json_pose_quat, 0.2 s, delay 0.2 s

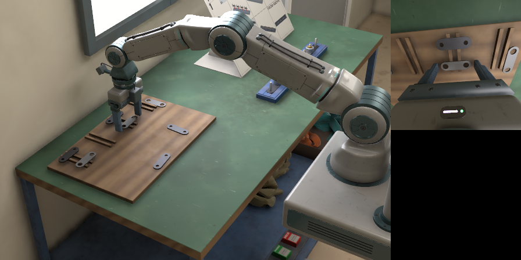R 733 95 32, -1 0 -100, 3 -100 0, 88. Base. Camera -254 1257 1058, 44 -69 -58, -85 -53 -2
{"arm": {"position": [0.733, 0.095, 0.032], "rotation": [0.002, -1.000, -0.014, 0.005], "gripper": 0.088}, "base": [0.000, 0.000, 0.000]}

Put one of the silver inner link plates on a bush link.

{"arm": {"position": [0.732, 0.095, 0.032], "gripper": 0.064}}
